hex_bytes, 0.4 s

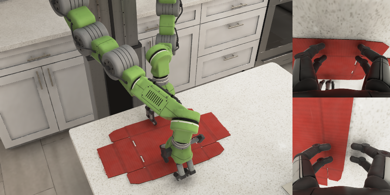R 72 911 713, -8 99 13, 47 15 -87, 44, tips 19 -30 130, 18 30 131, -18 30 131, -18 -30 131. L 45 901 957, 8 97 -22, 92 1 39, 82, tips 18 49 147, 18 -49 146, -18 -49 147, -18 49 147. Base. Camera 923, -2 64 77, 100 3 0

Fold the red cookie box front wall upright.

7DC7F58767D67D77CDA618008008008008008008008008008008008008008008008008008005A8800800800800800800800800800800800800800800800
